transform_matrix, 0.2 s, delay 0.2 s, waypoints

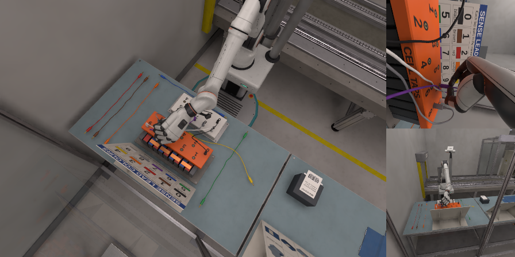R 725 -118 163, 30 -74 -60, 95 31 9, 0, tips 23 52 155, 26 76 158, 9 63 90, -14 59 80, -31 59 73. Base. Camera 942 165 1113, -32 -14 -94, -54 84 5
matrix: -0.121 0.946 0.299 0.725 0.593 0.311 -0.743 -0.118 -0.796 0.087 -0.599 0.163; gripper: 0.000; thumb: 0.023 0.052 0.155; index: 0.026 0.076 0.158; middle: 0.009 0.063 0.090; ring: -0.014 0.059 0.080; little: -0.031 0.059 0.073
base: 0.000 0.000 0.000

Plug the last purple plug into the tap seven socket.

matrix: -0.123 0.947 0.297 0.725 0.595 0.310 -0.742 -0.118 -0.795 0.085 -0.601 0.151; thumb: 0.026 0.071 0.146; index: 0.030 0.058 0.146; ring: -0.015 0.060 0.079; little: -0.030 0.059 0.072
